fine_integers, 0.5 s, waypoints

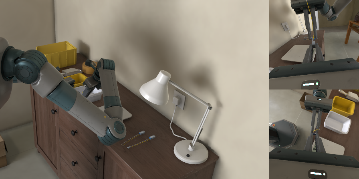R 453 -359 151, 26 46 -85, 87 -50 -1, 12. L 468 -336 113, -49 -85 -21, -87 50 0, 12. Camera -1080 -758 1114, 86 8 -50, 14 -99 8
45335,-35930,15073,-24063,-13923,-6768,1180,46761,-33587,11289,9274,-15994,7457,1201

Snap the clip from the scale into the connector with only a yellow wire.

45260,-35995,15685,-24224,-13893,-6703,46,46738,-33587,11501,9245,-15943,7479,0
